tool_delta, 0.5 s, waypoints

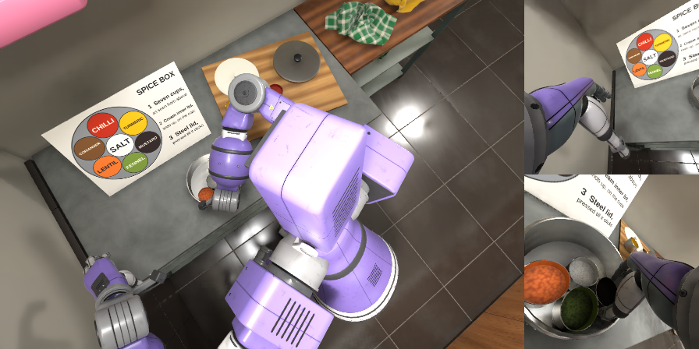R -47 1011 250, 21 98 4, -16 -1 99, 41, tips 15 8 124, 15 85 126, 6 43 74, -10 41 66. L -278 735 -42, 0 100 0, 84 0 -54, 96, tips 15 12 123, 21 -106 124, 4 -106 125, -13 -107 122. Base. Camera 1060, 5 97 25, 100 -5 0

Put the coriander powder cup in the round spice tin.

R482516448500503496501t500500500i500500500m500500500r500500500
